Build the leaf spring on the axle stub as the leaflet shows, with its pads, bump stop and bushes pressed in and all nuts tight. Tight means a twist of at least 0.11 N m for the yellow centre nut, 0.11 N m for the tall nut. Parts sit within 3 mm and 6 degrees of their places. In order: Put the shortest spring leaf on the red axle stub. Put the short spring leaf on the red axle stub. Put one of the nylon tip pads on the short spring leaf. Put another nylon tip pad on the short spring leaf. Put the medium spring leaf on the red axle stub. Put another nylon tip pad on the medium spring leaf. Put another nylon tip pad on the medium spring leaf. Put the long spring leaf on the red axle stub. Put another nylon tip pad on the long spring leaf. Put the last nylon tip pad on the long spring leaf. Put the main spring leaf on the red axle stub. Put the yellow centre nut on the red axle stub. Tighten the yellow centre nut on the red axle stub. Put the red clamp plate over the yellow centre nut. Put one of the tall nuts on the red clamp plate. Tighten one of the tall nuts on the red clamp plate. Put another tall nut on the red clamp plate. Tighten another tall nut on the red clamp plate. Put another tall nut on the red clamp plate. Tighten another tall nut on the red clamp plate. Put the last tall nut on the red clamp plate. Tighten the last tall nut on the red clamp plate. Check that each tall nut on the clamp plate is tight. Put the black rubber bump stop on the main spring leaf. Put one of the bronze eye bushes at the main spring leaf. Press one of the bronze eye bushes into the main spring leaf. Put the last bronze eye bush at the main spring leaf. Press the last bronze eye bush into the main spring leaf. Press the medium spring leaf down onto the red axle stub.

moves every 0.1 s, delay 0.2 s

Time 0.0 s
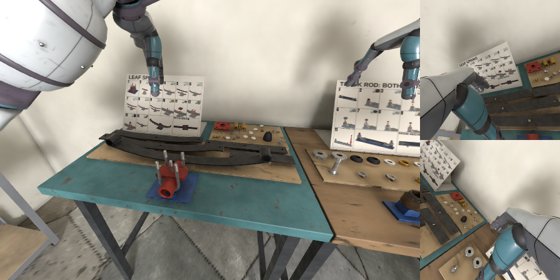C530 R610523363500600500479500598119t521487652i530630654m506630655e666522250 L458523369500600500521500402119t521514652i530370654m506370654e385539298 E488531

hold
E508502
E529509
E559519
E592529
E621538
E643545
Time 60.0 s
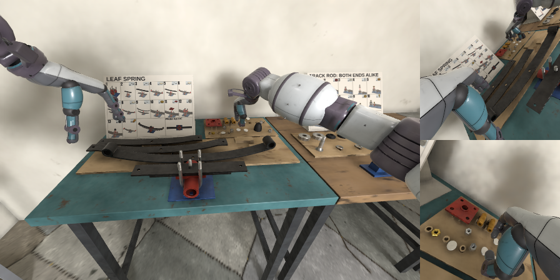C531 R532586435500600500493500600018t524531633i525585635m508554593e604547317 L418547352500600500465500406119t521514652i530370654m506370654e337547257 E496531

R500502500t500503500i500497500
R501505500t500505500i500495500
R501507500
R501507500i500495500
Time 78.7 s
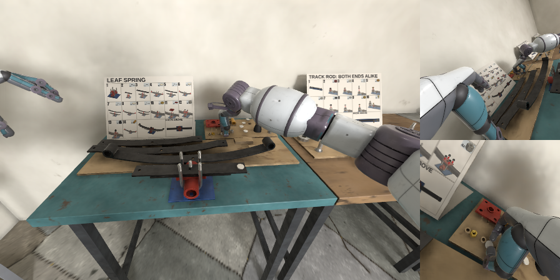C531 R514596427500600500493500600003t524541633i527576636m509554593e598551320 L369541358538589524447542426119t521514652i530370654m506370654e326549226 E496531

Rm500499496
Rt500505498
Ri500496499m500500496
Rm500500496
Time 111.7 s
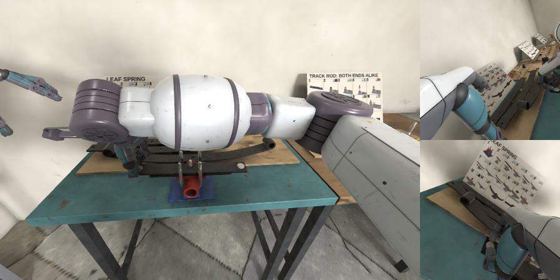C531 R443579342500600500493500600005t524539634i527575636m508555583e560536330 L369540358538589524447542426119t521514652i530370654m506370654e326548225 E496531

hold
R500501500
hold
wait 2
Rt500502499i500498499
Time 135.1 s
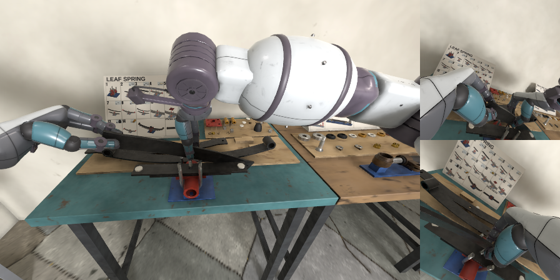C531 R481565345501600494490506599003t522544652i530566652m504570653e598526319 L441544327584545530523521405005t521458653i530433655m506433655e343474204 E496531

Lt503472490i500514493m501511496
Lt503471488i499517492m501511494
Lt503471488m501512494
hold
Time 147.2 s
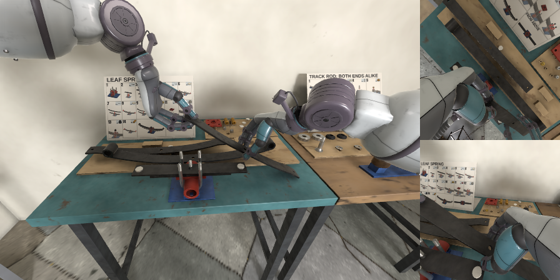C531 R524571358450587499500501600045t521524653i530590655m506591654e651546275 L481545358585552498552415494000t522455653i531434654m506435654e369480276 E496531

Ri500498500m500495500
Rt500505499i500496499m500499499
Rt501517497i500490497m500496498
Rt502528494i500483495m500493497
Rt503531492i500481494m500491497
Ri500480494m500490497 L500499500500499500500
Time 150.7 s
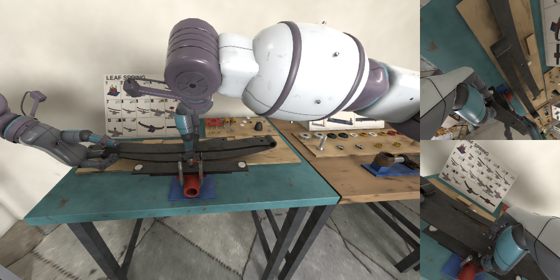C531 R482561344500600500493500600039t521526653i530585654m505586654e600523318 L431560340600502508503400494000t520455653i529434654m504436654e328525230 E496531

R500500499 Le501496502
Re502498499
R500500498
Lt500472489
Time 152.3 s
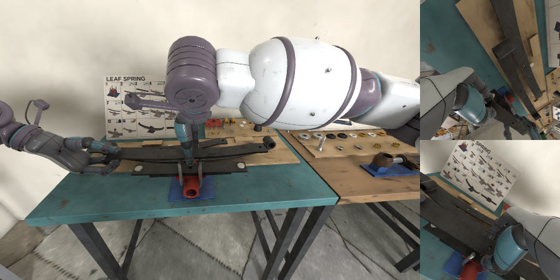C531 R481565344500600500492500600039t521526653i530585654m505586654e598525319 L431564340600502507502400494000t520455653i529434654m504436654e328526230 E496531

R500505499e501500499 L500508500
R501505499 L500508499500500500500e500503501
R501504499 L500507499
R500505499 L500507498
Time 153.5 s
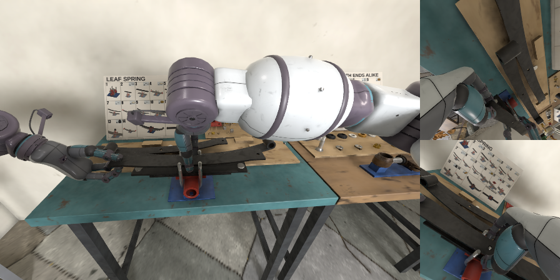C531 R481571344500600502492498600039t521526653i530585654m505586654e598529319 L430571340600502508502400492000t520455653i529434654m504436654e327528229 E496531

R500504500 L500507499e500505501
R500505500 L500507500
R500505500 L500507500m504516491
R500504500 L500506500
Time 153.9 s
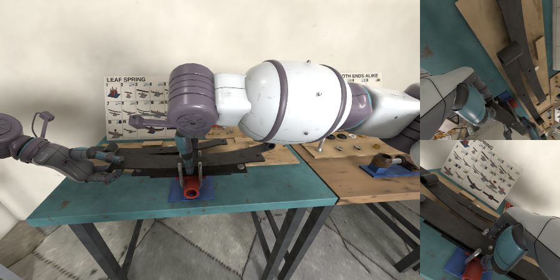C531 R481573344500600502492498600039t521526653i530585654m505586654e599529319 L430573340600502508503400493000t520455653i529434654m503436654e327528230 E496531

R501505500500500500500 L500508499m503515492
R501504500 L499508500m498511494
R501501500 L499505500t500471488i500514493m496509495
hold
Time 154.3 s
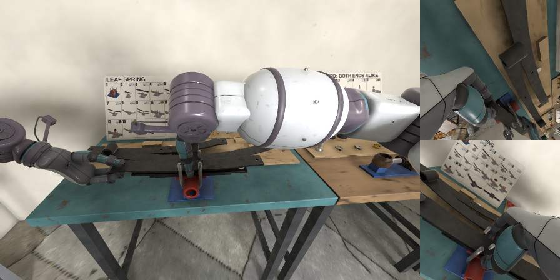C531 R481577344500600502492498600039t522526653i530585654m505586654e599532319 L430576340600502508502400493000t520456653i529435654m511436654e327529230 E496531

Lm498512493
Lm500514493
R501499500t502523495i499485497m501492498 Lt501478492i499511496m501510495
Rt501508499i499495499m500497499 Lt500492498i500504499m501503499
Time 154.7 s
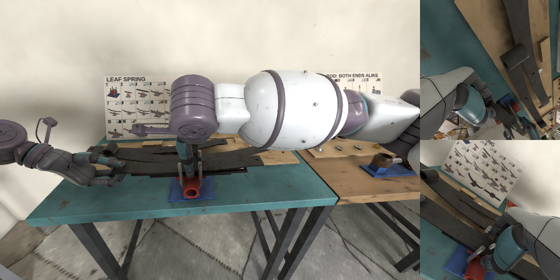C531 R481577344500600502492498600038t522526653i530585654m505586654e599532319 L430577340600502508502400493000t519455653i530434654m506435654e327529231 E496531

Rt500499500i500501500m500501500 Lt500501500i500499500m500499500
hold
R500499499t500499500i500501500m500501500 Li500500499m500499499
Ri500501500m500501500 Lt500501499i500500499
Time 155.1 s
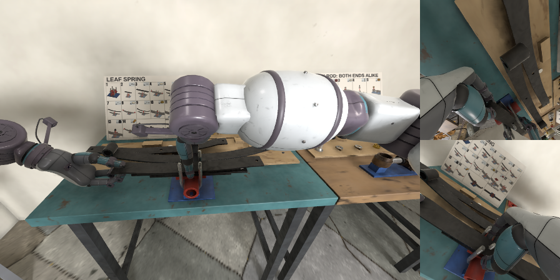C531 R481577345500600502492498600042t522524653i530586655m506587654e599533319 L430577340600502508503400493003t519457653i530432654m507434655e327529231 E496531

Rt500498500i500503500m500503500 Lt500503500i500498500m500498500
Rt500494500i500508500m500508500 Lt500506500i500493500m500491500
Rt500494500i500509500m500511500 Lt501509501i500488500m500488500
Rt500496500m500507500 Li500488500m499487500
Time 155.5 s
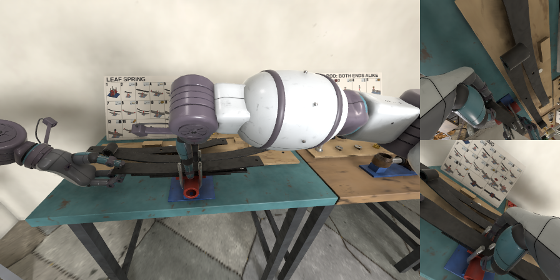C531 R481577344500600502492498600046t522523653i530589655m506589654e599532320 L430577340600502508502400493007t519458652i530430654m507431654e327529231 E496531

Rt500499500 Lt502503500i500494500m499493500
Rm500499500 Lm499498500
hold
hold
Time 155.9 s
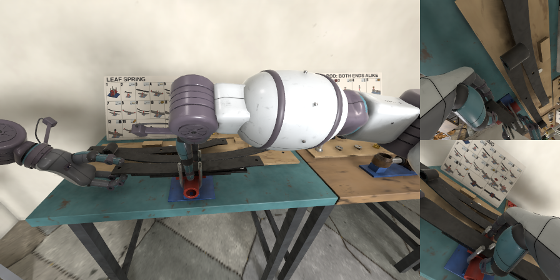C531 R481577344500600502492498600058t522518653i530597655m506597654e599532320 L430577340600502508502400493026t521465653i530418654m506418654e327529231 E496531

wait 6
R500500501
hold
hold
hold
R499499500 L497500499
R499497500e499495500 L492499499
R500496500 L486498499
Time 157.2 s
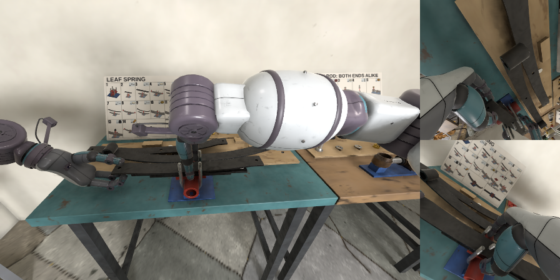C531 R481577345500600502492498600058t522518653i530597655m506597654e599533320 L430577340600502508502400493026t521465653i530419654m506419654e327529231 E496531

R500496499 L481498499
R500496499 L477498499
R500494500 L474497499501501500500
R500492500 L477495500504503502500
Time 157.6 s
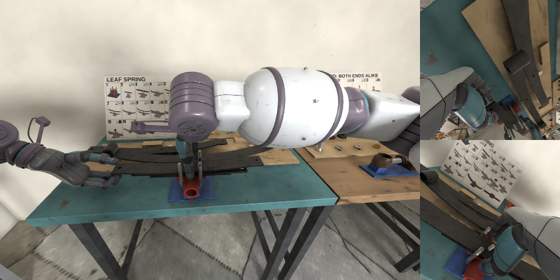C531 R481576345500600502492498600058t522518653i530597655m506597654e599531320 L425576340600502508503400493026t521465653i530419654m506419654e327530228 E496531

R500492499 L482493501508505504500
R500491500 L486491503511507506500
R500490500 L489491504512508506500
R500488500 L490491505512507506500
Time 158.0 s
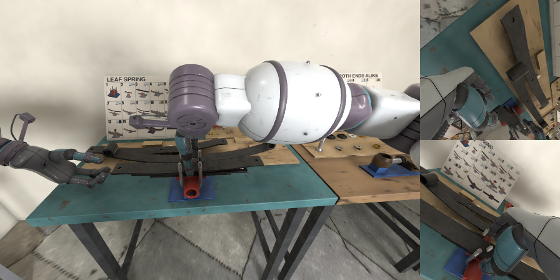C531 R481573344500600502492498600058t522518653i530597655m506597654e599530320 L415574340600504505505401487026t521465653i530419654m506419654e326531224 E496531

R500487500 L489492505511507506500
R499487500e499489499 L489491504511507505500
R499487500 L490491505512507505500e500501500
R501488500 L490492505512507506500
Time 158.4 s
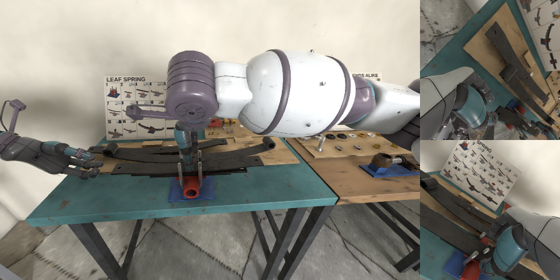C531 R481568344500600502492498600058t522518653i530597655m506597654e598528319 L410571341599513495511406469026t521465653i530419654m506419654e326530224 E496531

R504490500 L490493504512507506500
R508490502 L491489504512507505500
R511495501 L492491503511507505500
R513498501e513497493 L491491503511507506500
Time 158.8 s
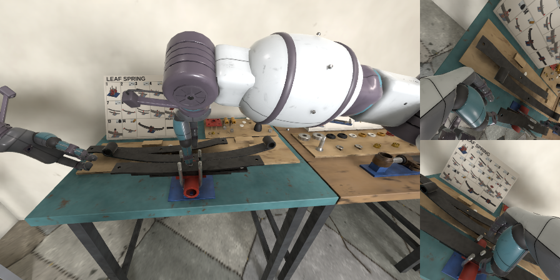C531 R481562344500600502492498600058t522518653i530597655m506597654e598524319 L406567343597523488514414452026t521465653i530419654m506419654e326529224 E496531

R515500501 L491492504512507506500e500500500
R516500501499500500500 L492491504512507506500
R515501501 L492493503511507506500
R515497503e514497491 L492488505512507505500
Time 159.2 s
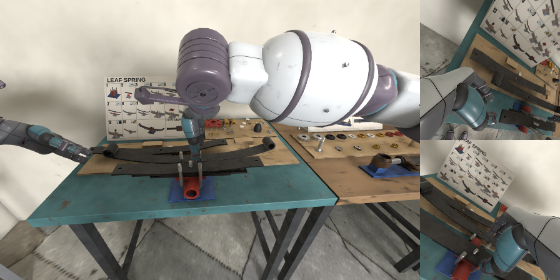C531 R486562345500600502492498600058t522518653i530597655m506597654e603524317 L402565344593533483515425436026t521465653i530419654m506419654e326528224 E496531

R515499502 L491491504512507505500e500499499
R515499502e514501492 L490490503512507506500
R515503502 L489493503511507506500
R514498503 L491488505512507505500
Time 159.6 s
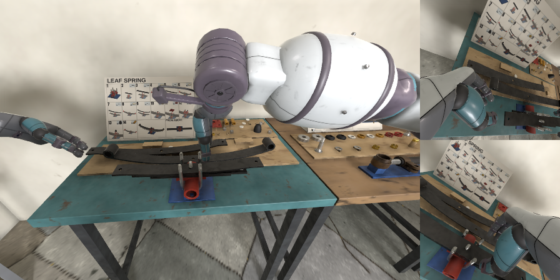C531 R493562346500600501492499600058t522518653i530597655m506597654e610526313 L398561346588544480513438423026t521465653i530419654m506419654e326528224 E496531

R515502501 L492493503511507506500
R516500501 L492492503511507506500
R515500501 L492492503512507505500
R515500501e513498490 L492493504512507505500
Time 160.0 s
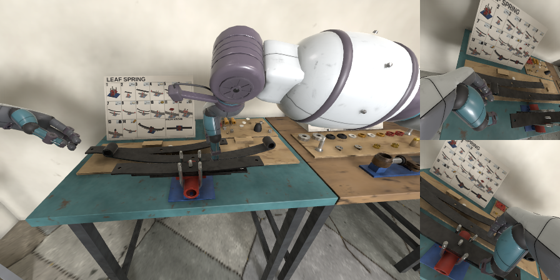C531 R499561346500600501492499600058t522518653i530597655m506597654e616526310 L394558347581554479509453412026t521465653i530419654m506419654e326528223 E496531

R514499501 L491492504511507506500
R514499501499500500500 L491492503511507506500
R514501501 L492492503512507506500
R514501501 L492493503512507505500
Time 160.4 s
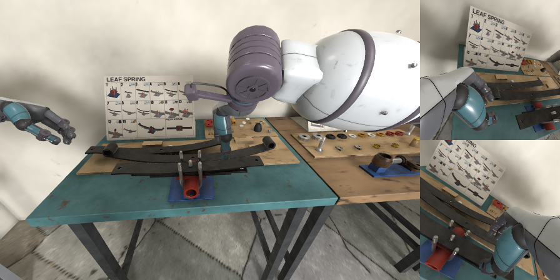C531 R506561347500600501492499600058t522518653i530597655m506597654e621526306 L390555349574564481503469405026t521465653i530419654m506419654e326527222 E496531

R513502501 L492493504512507505500
R511506500 L492493503511507506500
R510509500 L491493503511507506500
R508511500 L491492504512507505500
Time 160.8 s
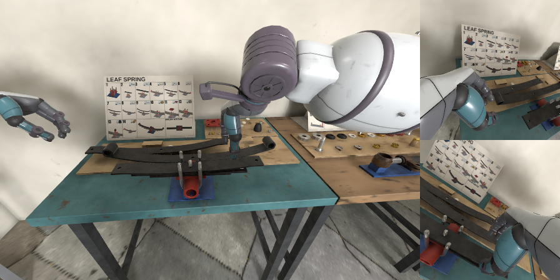C531 R511562347500600500492500600058t522518653i530597655m506597654e626528302 L386552351567573486494486401026t521465653i530419654m506419654e326528221 E496531

R506512501 L492492504512507505500
R504514501 L492493504511507506500
R503514501e504504497 L492493504511507506500e499504500
R502512500 L492494504512508505500
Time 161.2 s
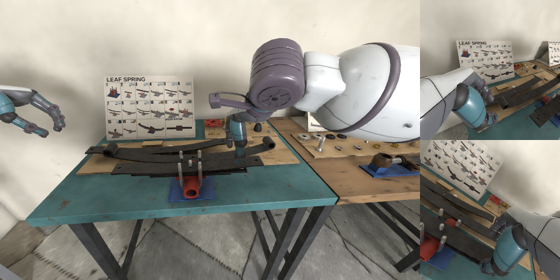C531 R515566347500600500492500600058t522518653i530597655m506597654e630531299 L382549352559580493485502401026t521465653i530419654m506419654e326528221 E496531

R500511500 L491495503512508505500
R499510500 L492494503512507506500
R500510499 L492493503511507506500
R500508499 L492493503511507505500
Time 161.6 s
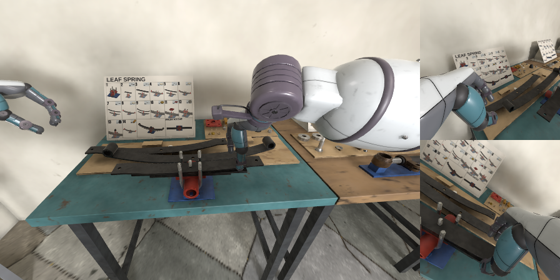C531 R516571347500600500492500600058t522518653i530597655m506597654e631533298 L378547354552585501473517405026t521465653i530419654m506419654e325529220 E496531

R500507500 L492493503511507505500
R500506500 L491494503511507505500
R501506500 L492494502511506505500
R501506501 L493495502510506505500
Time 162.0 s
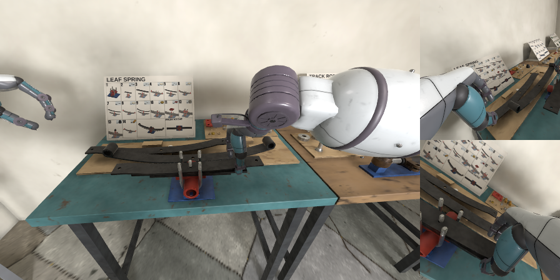C531 R515575347500600500492500600058t522518653i530597655m506597654e631535298 L375544356545589510462530413026t521465653i530419654m506419654e325529220 E496531

R501505501 L495496502508505504500
R500504500 L495497502506504503500
R500503500 L496498501505503503500
R500502500t500501500 L497498501504503502500
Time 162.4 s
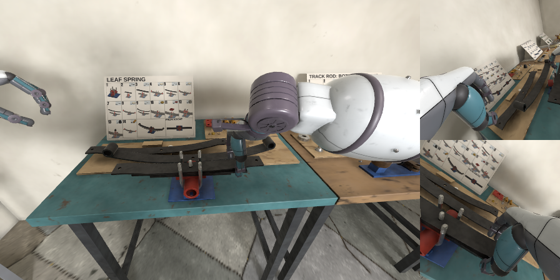C531 R516577347500600500492500600058t522518653i530597655m506597654e631536298 L371542357540589520452539421026t521465653i530419654m506419654e325530219 E496531

R500501500 L498498500503502501500
R500501500
L500500500
hold
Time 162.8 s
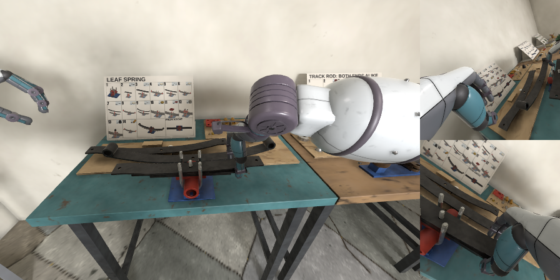C531 R516578347500600500492500600058t522518653i530597655m506597654e631537298 L370541358539589524448542426026t521465653i530419654m506419654e325530219 E496531

hold
Ri500496500m500497500
Ri500495500m500495500
Ri500495500m500495500
Ri500495500m500495500
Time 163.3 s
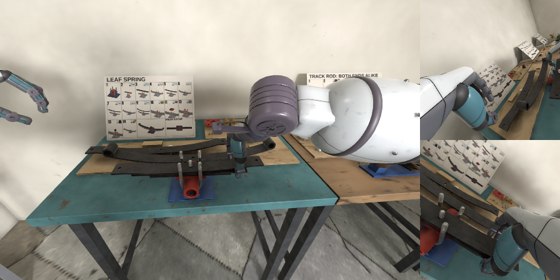C531 R516578347500600500492500600056t522518653i530595655m506596654e631537298 L370541358539589524448542426026t521465653i530419654m506419654e325530219 E496531

Rt500504500i500498500m501500500
Rt500513499i500494499m500498499
Rt501524496i500488497m500495498
Rt502530494i499483496m500492498
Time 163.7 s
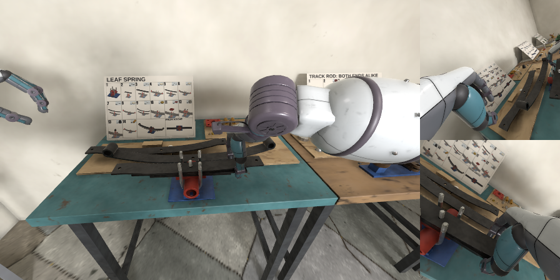C531 R516578347500600500492500600051t522519653i530590655m506591654e631537298 L370541358539589524448542426026t521465653i530419654m506419654e325530219 E496531

Rt502520496i499487497m500495499
Rt502516497m500494500
Rt501510498i500492499m500496500
Rt501508499i500493500
Rt501507499i500495500m500498500
Rt501505499i500497499
Rt501503500m500499500
Rt501502500i500499500
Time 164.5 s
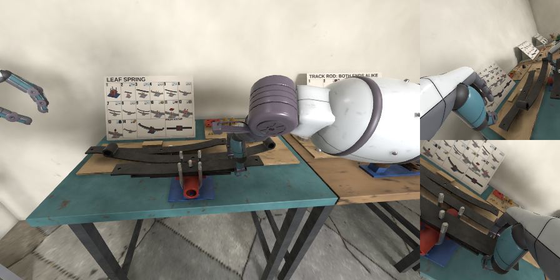C531 R516578347500600500492500600043t521525653i530588655m506589655e631537298 L370541358539589524448542426026t521465653i530419654m506419654e325530219 E496531

Rt500498500i500501500m500501500
Rt501500500
hold
Rt500501500i500499500
Rm500499500
Rt499500500i500500501m500499500
Rt500499500i500501500m500501500
Rt500498500i500501500
Rt500498500i500502500m500502500
Rt500495500i500505500m500505500
Ri500506500m500506500
Rt500497500i500505500
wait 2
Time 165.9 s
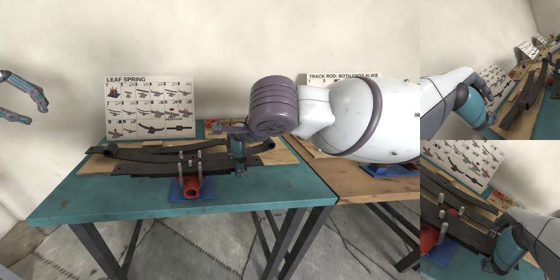C531 R516578347500600500492500600053t521520653i530594655m506594655e631537298 L370541358539589524448542426026t521465653i530419654m506419654e325530219 E496531

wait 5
R500495500
R500489500
R500483500e499489500
R500480501
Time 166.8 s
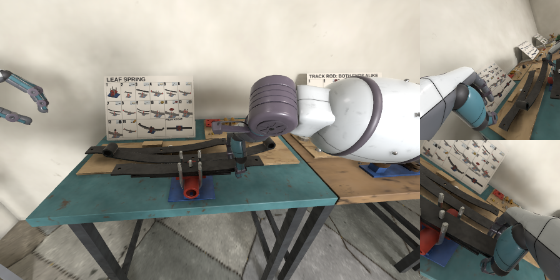C531 R516578347500600500492500600056t521519653i530596655m506596655e631536298 L370541358539589524448542426026t521465653i530419654m506419654e325530219 E496531

R501477506
R503477512
R507479524
R512483534e500493499
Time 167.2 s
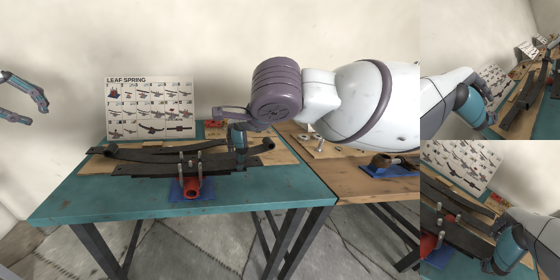C531 R516570349500600500492500600056t521519653i530596655m506596655e631533299 L370541358539589524448542426026t521465653i530419654m506419654e325530219 E496531

R515485540
R516487541
R516490542
R516493544e496498503
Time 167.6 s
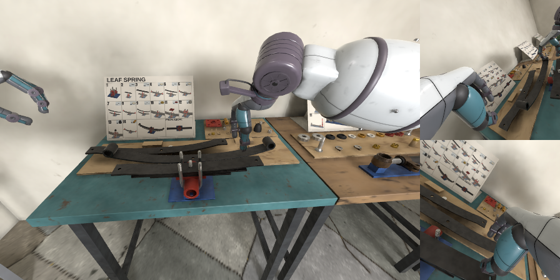C531 R520562361500600500492500600056t521519653i530596655m506596655e631530298 L370541358539589524448542426026t521465653i530419654m506419654e325530219 E496531

R514499546
R512505547
R511509547e490505509
R511508546
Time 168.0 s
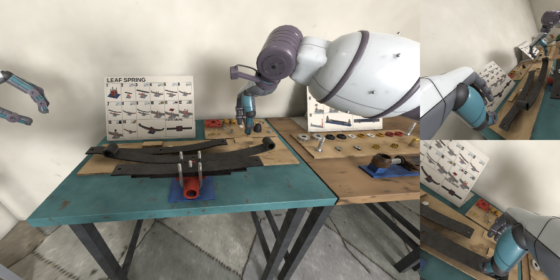C531 R527559380500600499492501600056t521519653i530596655m506596655e629530300 L370541358538589524448542426026t521465653i530419654m506419654e325530219 E496531

R510507545
R508508544
R507508541e486502511
R507508537
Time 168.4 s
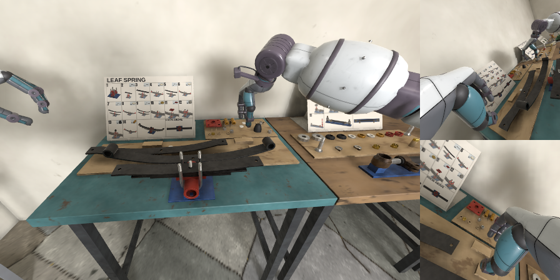C531 R531562399500600499492501600056t521519653i530596655m506596655e624532304 L370541358538589524448542426026t521465653i530419654m506419654e325530219 E496531

R506507533
R504506529
R504505526
R504504522
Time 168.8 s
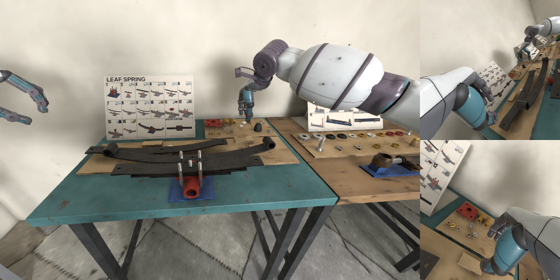C531 R535565415500600499492501600056t521519653i530596655m506596655e617533309 L370541358538589524448542426026t521465653i530419654m506419654e325530219 E496531

R502503514
Re499497500
R500500500
hold
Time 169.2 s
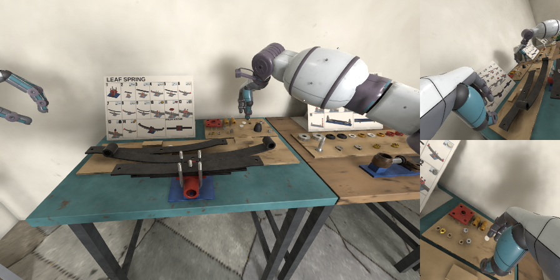C531 R536567424500600499492501600056t521519653i530596655m506596655e613534312 L370541358538589524448542426026t521465653i530419654m506419654e325530219 E496531

hold
Rt500497501i499505501m500495498
Rt500487502i497516502m501476485
Rt500476501i494525500m502466466
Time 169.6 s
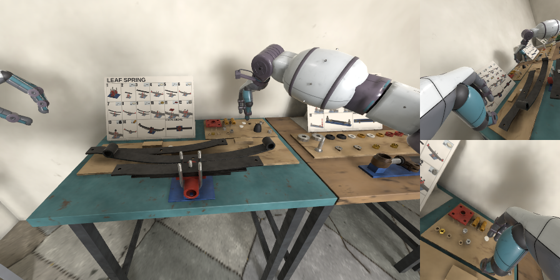C531 R536567424500600500492500600056t521519653i530596655m506596655e613534312 L370541358539589524448542426026t521465653i530419654m506419654e325530219 E496531

Rt500473498i493523498m502466449
Rt501480497i495517496m503483457
Rm502494475
Rm500499490
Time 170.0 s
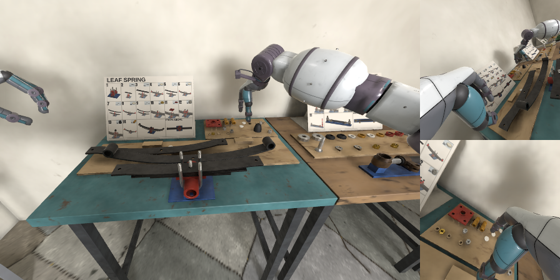C531 R536567424500600500492500600073t521497654i524621656m508560620e613534312 L370541358539589524448542426026t521465653i530419654m506419654e325530219 E496531

hold
hold
R501503503t500506501i500498500
R502506506t499509502i499495501
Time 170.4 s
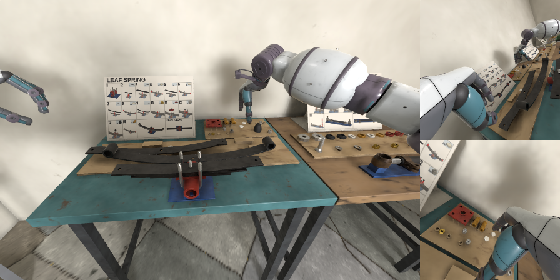C531 R536567424500600500492500600083t522487652i522626654m509554594e613534312 L370541358539589524448542426026t521465653i530419654m506419654e325530219 E496531

R502510510t499512501i499492500
R502512513t500511500i500493499
R503514516t500510500i500494499
R504514517t500509500i500494499
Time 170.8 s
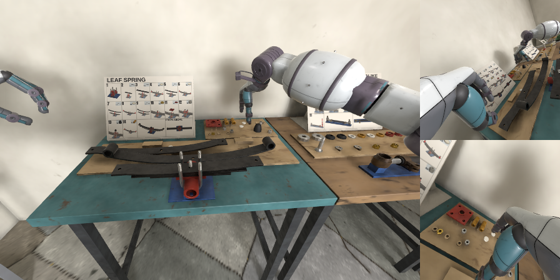C531 R537569427500600500492500600070t521495654i521618656m509554593e612535313 L370541358539589524448542426026t521465653i530419654m506419654e325530219 E496531

R503515518t500510500i500492500
R502516519t500510496i500490496
R502517519t501510490i501489490
R502516519t502509485i502490485
